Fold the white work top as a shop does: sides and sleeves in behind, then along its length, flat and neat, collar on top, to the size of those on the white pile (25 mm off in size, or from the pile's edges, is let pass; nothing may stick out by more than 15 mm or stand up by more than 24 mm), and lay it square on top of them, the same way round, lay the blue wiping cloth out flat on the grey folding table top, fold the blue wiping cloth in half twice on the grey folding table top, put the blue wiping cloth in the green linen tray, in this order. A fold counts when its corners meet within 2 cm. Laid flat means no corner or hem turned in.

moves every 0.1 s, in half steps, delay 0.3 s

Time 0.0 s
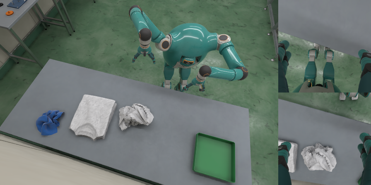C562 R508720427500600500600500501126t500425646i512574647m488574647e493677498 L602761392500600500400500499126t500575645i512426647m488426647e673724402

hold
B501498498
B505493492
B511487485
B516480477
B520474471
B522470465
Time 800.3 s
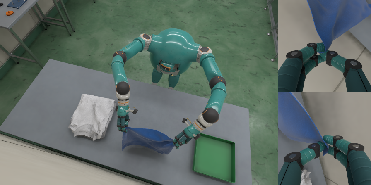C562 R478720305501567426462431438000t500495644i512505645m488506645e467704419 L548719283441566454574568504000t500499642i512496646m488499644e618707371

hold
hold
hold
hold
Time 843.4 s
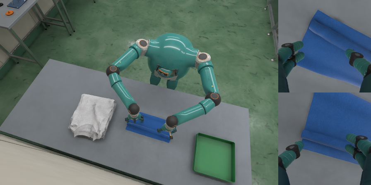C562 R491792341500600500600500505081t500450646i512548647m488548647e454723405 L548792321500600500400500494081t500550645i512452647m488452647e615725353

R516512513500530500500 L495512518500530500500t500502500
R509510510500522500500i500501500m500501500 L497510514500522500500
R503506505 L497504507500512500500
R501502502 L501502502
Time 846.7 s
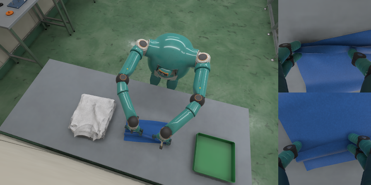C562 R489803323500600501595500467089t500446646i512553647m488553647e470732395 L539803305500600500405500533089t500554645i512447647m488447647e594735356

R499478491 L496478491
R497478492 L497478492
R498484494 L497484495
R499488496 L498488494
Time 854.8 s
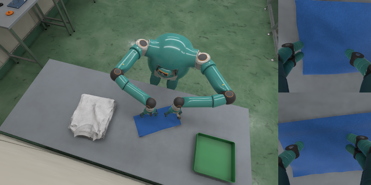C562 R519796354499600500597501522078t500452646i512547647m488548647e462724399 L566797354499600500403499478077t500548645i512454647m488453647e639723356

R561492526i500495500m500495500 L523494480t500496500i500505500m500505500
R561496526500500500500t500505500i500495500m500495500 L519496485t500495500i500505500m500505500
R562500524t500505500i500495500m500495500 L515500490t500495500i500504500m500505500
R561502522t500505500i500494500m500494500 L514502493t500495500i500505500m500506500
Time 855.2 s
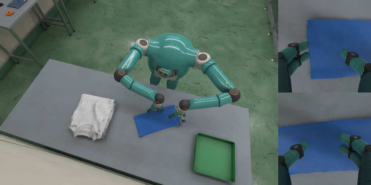C562 R532793360497600499598503522058t500461646i512535647m488535647e469721396 L572794348497600500402497478056t500538646i512465647m488465647e646721359

R562500521t500506500 L513502494t500495500
R563500522t500506500i500495500m500495500 L513500494t500497499i500503499m500503499
R562500521t500506500 L511500495t500497500i500503500m500503500
R560502517t500504499i500496499m500496499 L511502498t500497499m500503499
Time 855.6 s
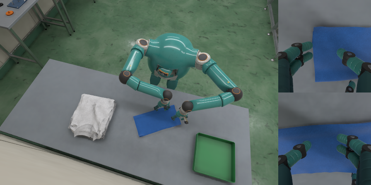C562 R545793365497600499598503522047t500466646i512530647m488530647e478721392 L575794345497600500403497478044t500532646i512470647m488470647e649721360

R555504514t500503500i500498500m500498500 L508502497t500492498i500506499m500506498
R551506511t500501500i500499500m500499500 L506504498t500499500i500501500m500501500
R549506508t500504499i500497499m500497499 L503504498t500496500i500503500m500503500
R544506504t500501500i500499500m500499500 L502504499t500501501i500500501m500500501
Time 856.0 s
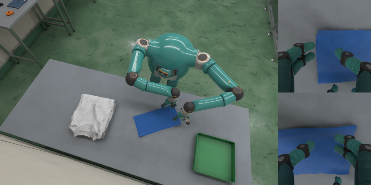C562 R558793370497600499598504522035t500473646i512525647m488525647e489722389 L578794344497600500403497478037t500528645i512474646m488474647e651721361

R534506501 Lt500497500i500503500m500502500
R524506500 L500502500t500501501i500499500m500499501
R513502501 L500502500i500499500
Li500499500m500499500
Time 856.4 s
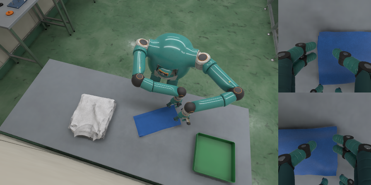C562 R569794372497600500598503522030t500476645i512523646m488523646e499723388 L579795344497600500403497478029t500524645i512477646m488477646e651721361

R500500500
hold
hold
hold
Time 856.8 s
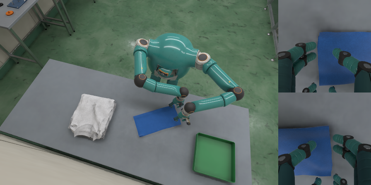C562 R572795372497600499598503522031t500475646i512523647m488524647e502724388 L579795344497600500403497478031t500524646i512477646m488477646e651721361

R499506498 L500506500
R497512499 L500512500
R497518499 L501518502
R496522498 L501522502
R496524498 L500524500
R499522498 L500522500
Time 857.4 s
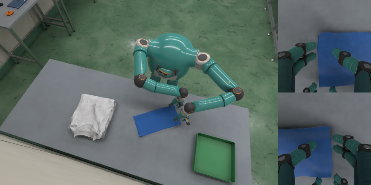C562 R572797372497600499598503522031t500475646i512523647m488524647e502724388 L579797344497600500403497478031t500524646i512477646m488477646e651722361

R499518498 L500518500
R500514500 L500514500
R500512500 L500512500
R498510501 L500510500
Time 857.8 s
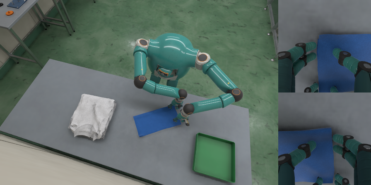C562 R572802371497600499598503522031t500475646i512523647m488524647e502727388 L579802344497600500403497478031t500524646i512477646m488477646e651724361

R498508501 L500508500
R500506500 L500506500
Le500494500
hold
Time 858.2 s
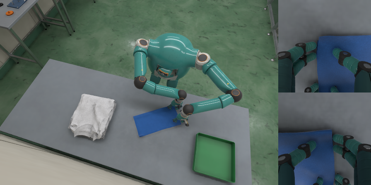C562 R571804371497600499598503522031t500475646i512523647m488524647e502729387 L579804344497600500403497478031t500524646i512477646m488477646e651726361

Lt500501500
hold
Rt500501500i500499500m500499500 Lt500501500
R500502500t500505499i500496499m500496499 Lt500496499i500502500m500502500
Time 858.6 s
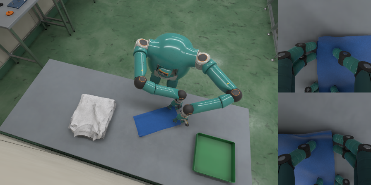C562 R571805371497600499598503522031t500475646i512523647m488524647e502729387 L579805344497600500403497478031t500524645i512477646m488477646e650725361

R499504498t500509497i500493498m500493498 L500504500t500492498i500505499m500505499
Rt500513496i500490497m500490497 Lt500488497i500508498m500508498
Rt500511497i500491498m500491498 L499502498t500489497i500509498m500509498
R498500501 L499502498t500491497i500508498m500508498
Rt500501500i500498500m500498500 Lt500496500i500504500m500504500
R500500500t500498501i500500501m500500501 Lt500501502i500501501m500501501
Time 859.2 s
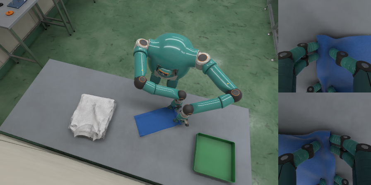C562 R571805371497600499598503522013t500486643i512515645m488516645e502729387 L579805344497600500403497478016t500515643i512482645m488482645e650725361

Rt500498502i500501501 L500500500m500499501
Rt500497502i500502501m500502501 Lt500504502i500498501m500498501
Rt500495502i500504501m500504501 Lt500506502i500497501m500497501
R497500499t500494502i500505501m500505501 Lt500508502i500495501m500496501
Rt500494502i500504501m500504501 Li500496501
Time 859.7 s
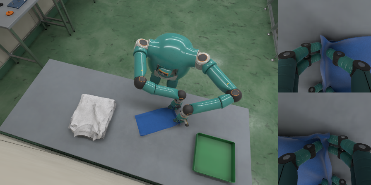C562 R571805371497600499598503522009t500487643i512513645m488513645e502729387 L579805344497600500403497478008t500511643i512486645m488486645e650725360

Rt500495502 L497502499t500507502
R500502500t500498501 Lt500503501
Rt500504499i500497499m500497499 Lt500497499i500503499m500503499
Rt500508497i500494498m500494498 Lt500491497i500507498m500507498
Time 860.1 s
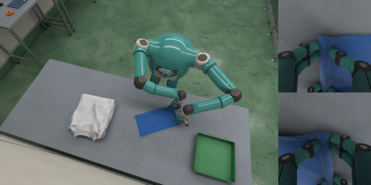C562 R571805371497600499598503522017t500483645i512517646m488518646e501729388 L579805344497600500403497478016t500516644i512483646m488483646e650725360

R499502498t500501500i500499500m500499500 Lt500488496i500509497m500509497
Rt500503499i500498500m500498500 Li500507498
Rt500505498i500496499m500496499 Lt500496499i500504499m500503499
Li500503500m500503500
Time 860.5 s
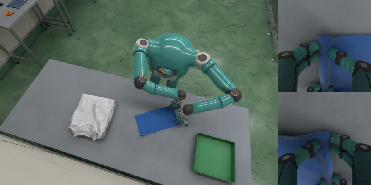C562 R571805371497600499598503522013t500486644i512516645m488516645e501729387 L578805344497600500403497478013t500515644i512485645m488485645e650725360

Rt500507497i500494498m500494498 Lt500497500
Rt500506498i500495498m500494498 L497500499t500496499i500504499m500504499
R498502501t500506499i500495499 Lt500493498i500506498m500506498
R497502499t500505499m500495499
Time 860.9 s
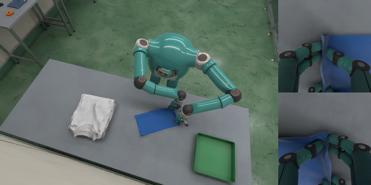C562 R571805371497600499598503522006t500490643i512512645m488513645e501729387 L578805344497600500403497478005t500510642i512488645m488488645e650725360

Ri500496499 Lt500494498
Ri500496499 Lt500495498m500505499
Lt500494498m500506499
Rt500506498i500495499m500494498 Lt500493497i500507498m500507498
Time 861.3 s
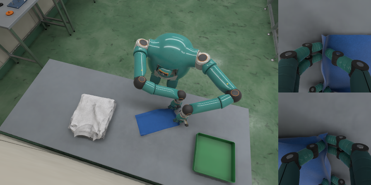C562 R570805371497600499598503522000t500493642i512509644m488511645e501729387 L578805344497600500403497478004t500509643i512489645m488489645e650725360

Lt500492497
R497502499m500493498 L499502498i500508497m500508497
Rt500507497i500494498 L497502499
R496502501 L497502499i500508497
R496502501 L496502498
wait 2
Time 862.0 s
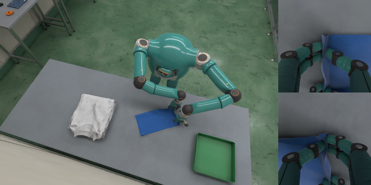C562 R570805371497600499598503522000t500493643i512509645m488510645e501729388 L578805344497600500403497478003t500509644i512489645m488489645e649726360

hold
R494496499 L494496499
R489490498 L491490497t500491496
R484482494501500497500 L485482496501500497500
R481476493501500494500m500492497 L481478493501500494500
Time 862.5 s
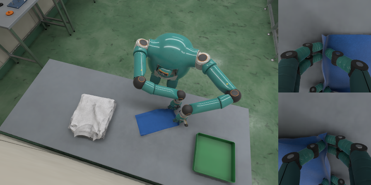C562 R570805371497600499598503522000t500493643i512509645m488510645e500729388 L577805344497600500403497478003t500509644i512489645m488489645e649726360

R479472495501500494500 L478476493
R479474495502500496500 L478476493501500497500
R479474495 L479476495499500496500
R478476493501500497500 L479476495501500494500
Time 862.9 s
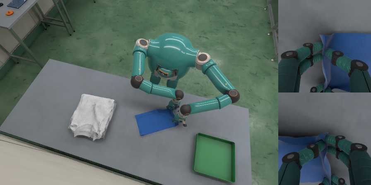C562 R566801370499600500598501522000t500493643i512508645m488510645e496727388 L574801343499600500403499478003t500509644i512490645m488490645e646725359

R478476493 L477476494
R477478494502500496500 L476476492501500497500
R477476494502498496500 L476476492501500497500
R477478494 L478476493501500497500
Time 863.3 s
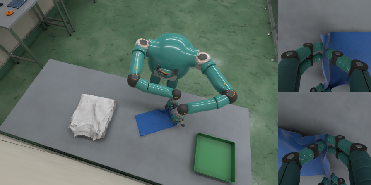C562 R562795368502600500598498522000t500493643i512509645m488510645e490725389 L569795341502600501403502478002t500509644i512490645m488490645e640723357

R482480495501500497500 L482480495501500497500
R488486496 L488486496
R493494497 L493494497
L499498498
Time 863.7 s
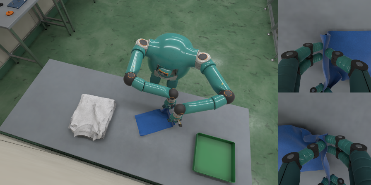C562 R557790367504600501597496523000t500493643i512509645m488510645e485722390 L564790340504600501403504478002t500509644i512490645m488490645e635721356

hold
hold
hold
hold
hold
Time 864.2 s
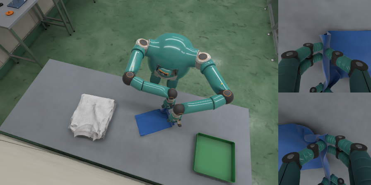C562 R556789367505600501597495522000t500493643i512509645m488510645e483722391 L563789339505600501403505478002t500509644i512490645m488490645e633720355

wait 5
R493494497 L493494497
R485486496e486486505 L485488496
R474480493 L474480493500498500500e473488496
R467476491500498500500 L468476492
R464472490 L464472490
R464478490 L464478490
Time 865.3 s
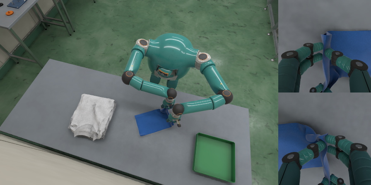C562 R554787366505600501597495522000t500493643i512508645m488510645e482720391 L561787339505600501403505478001t500509644i512490645m488490645e631720355

R463480489 L462478490
R462482490 L462482490
R459486489 L459488489
R458490487 L458490487
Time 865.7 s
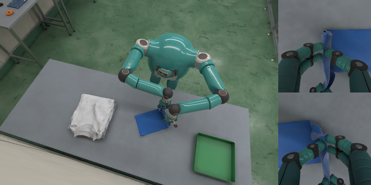C562 R546782364505600501597495523000t500493643i512508645m488510645e476718393 L554782337505600502403505477001t500509644i512491645m488490645e624718354

R458492487 L458492487
R458494487 L458494487
R456498489 L458498487
R456502489 L458502487
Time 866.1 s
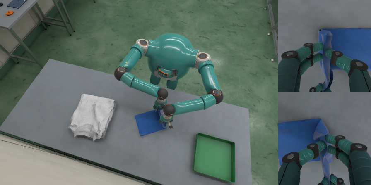C562 R537779361505600501597495523000t500493643i512508645m488510645e470716396 L545779334505600502403505477001t500509644i512491645m488490645e615717354

R458506487 L458506487
R458510487 L459510486
R459514489 L461512488
R461516488 L462516487
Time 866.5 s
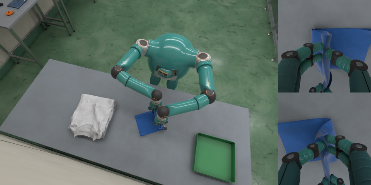C562 R528779359505600501597495523000t500493643i512508645m488510645e464717399 L536779331505600502403505477001t500508644i512491645m488490645e605718355

R463520489 L463518489499500498500
R464524490 L466524489
R466528492499500498500 L467528491
R468530492501500497500 L470530491
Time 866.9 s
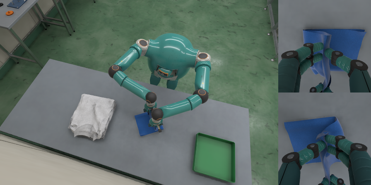C562 R519782356505600502597495523000t500493643i512508645m488510645e459718402 L527782328505600502403505477001t500508644i512491645m488490645e594720356

R471534493 L471532493501500497500
R473534492 L474536493
R473536492499500498500 L474538493
R476534492 L476536492
